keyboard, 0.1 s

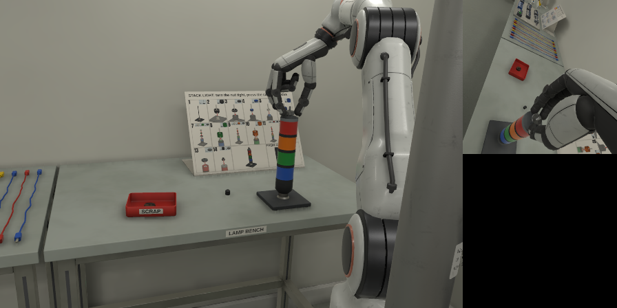R 169 186 1107, 0 100 0, -100 0 7, 19, tips 22 46 177, 34 87 179, 9 86 178, -14 58 93, -30 56 84. Camera 461, 1 28 96, 100 -4 0

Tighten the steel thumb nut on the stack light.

> e7 x16 thumb 0 6 -2 index 0 -2 -1 middle 0 -2 -1 ring 0 0 -2 little 1 0 -2
